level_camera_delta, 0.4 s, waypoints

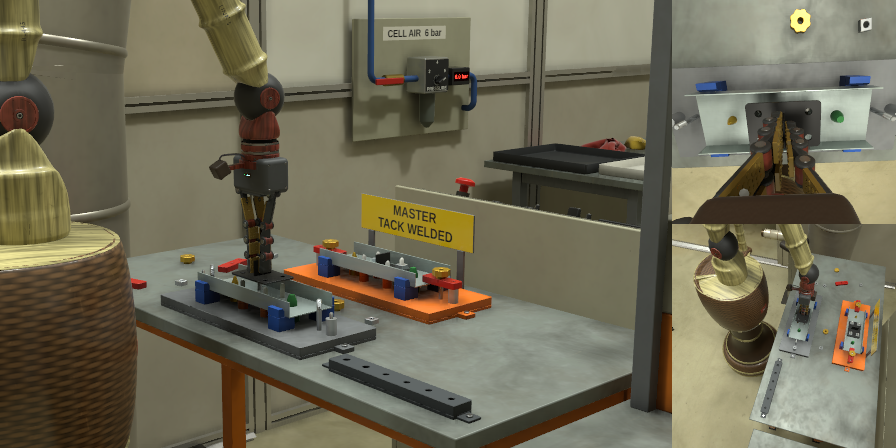R -125 429 1756, 0 100 0, 65 0 -76, 2. Base. Camera 530, 0 20 98, 100 0 0

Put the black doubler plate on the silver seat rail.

R500506499499501499498
